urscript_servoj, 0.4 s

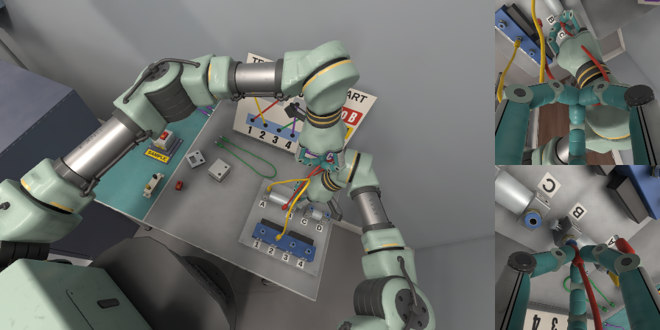R joints 84 18 -89 63 -111 103 69, 574 -76 92, -19 21 -96, -52 81 28, 8, tips 0 -12 145, 10 6 146, -11 7 146. L joints 98 8 -73 71 -121 110 48, 573 -60 317, 11 -32 -94, 95 32 0, 0, tips 0 8 133, 7 -1 133, -8 -5 134. Torso joints 381. Base. Camera 244 -64 765, 40 25 -88, 66 -75 9
servoj([1.4603, 0.3091, -1.5579, 1.0918, -1.9373, 1.7991, 1.1979]) # right
rq_move(240) # right
set_thumb([0.000, -0.012, 0.145]) # right
set_index([0.010, 0.006, 0.146]) # right
set_middle([-0.011, 0.007, 0.146]) # right
servoj([1.7174, 0.1400, -1.2681, 1.2395, -2.1192, 1.9154, 0.8413]) # left
rq_move(255) # left
set_thumb([0.000, 0.008, 0.133]) # left
set_index([0.007, -0.001, 0.133]) # left
set_middle([-0.008, -0.005, 0.134]) # left
set_torso([0.381])
set_base([0.000, 0.000, 0.0000])

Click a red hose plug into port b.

servoj([1.4303, 0.2993, -1.5630, 1.0643, -1.9416, 1.7742, 1.1875]) # right
rq_move(255) # right
set_thumb([0.000, -0.002, 0.140]) # right
set_index([-0.006, -0.001, 0.137]) # right
set_middle([0.004, -0.002, 0.136]) # right
servoj([1.7174, 0.1373, -1.2696, 1.2298, -2.1179, 1.9151, 0.8346]) # left
set_thumb([0.000, 0.001, 0.128]) # left
set_index([-0.002, 0.001, 0.126]) # left
set_middle([0.002, 0.001, 0.127]) # left
